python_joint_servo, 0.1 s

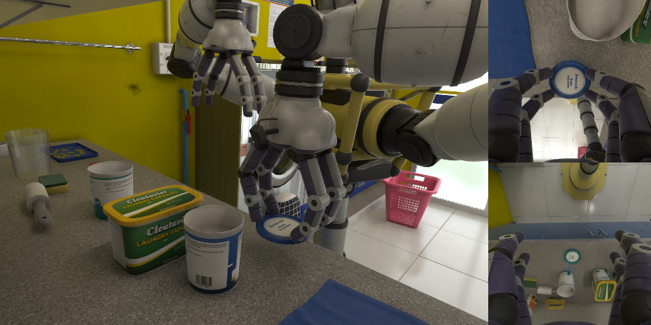R joints 109 11 -64 100 115 -115 -15, 467 0 262, 0 0 -100, -39 92 0, 202, tips 29 -117 235, 29 116 235, -29 116 235, -29 -116 235. L joints -32 118 51 123 -63 89 -15, 502 440 97, 1 -1 -100, 39 -92 2, 73, tips 30 48 235, 29 -51 235, -29 -51 235, -29 52 235. Torso joints 505. Camera 818 938 382, -39 -87 -29, -92 40 4
right.servo_j([1.897, 0.195, -1.110, 1.742, 2.010, -2.001, -0.256])
right.gripper.move(0.202)
right.move_thumb(0.029, -0.117, 0.235)
right.move_index(0.029, 0.116, 0.235)
right.move_middle(-0.029, 0.116, 0.235)
right.move_ring(-0.029, -0.116, 0.235)
left.servo_j([-0.562, 2.051, 0.891, 2.149, -1.094, 1.545, -0.264])
left.gripper.move(0.073)
left.move_thumb(0.030, 0.048, 0.235)
left.move_index(0.029, -0.051, 0.235)
left.move_middle(-0.029, -0.051, 0.235)
left.move_ring(-0.029, 0.052, 0.235)
torso.move(0.505)

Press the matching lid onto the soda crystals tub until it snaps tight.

left.servo_j([-0.541, 2.087, 0.924, 2.059, -1.035, 1.594, -0.309])
left.gripper.move(0.059)
left.move_thumb(0.029, 0.041, 0.233)
left.move_index(0.029, -0.038, 0.233)
left.move_middle(-0.029, -0.039, 0.233)
left.move_ring(-0.029, 0.038, 0.233)
